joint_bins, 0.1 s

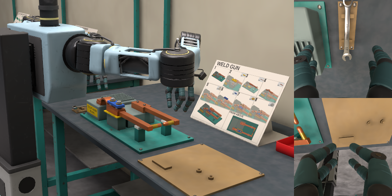R joints 85 73 -80 118 -80 100 -32, 374 -288 197, -17 4 -98, -20 -98 0, 25, tips 19 -21 131, 19 21 132, -19 20 131, -19 -20 131. L joints 102 68 -116 86 -83 75 100, 489 420 116, 0 -2 -100, 12 99 -2, 112, tips 18 66 131, 19 -67 131, -19 -66 131, -19 66 131. Torso joints 767. Base. Camera -561 -1276 611, 60 75 -27, 78 -63 1

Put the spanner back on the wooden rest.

128 128 128 128 128 128 128 58 128 128 128 128 128 128 128 128 128 128 128 128 130 136 128 137 125 129 130 223 128 123 128 128 133 128 128 133 128 128 123 128 128 128 128 128
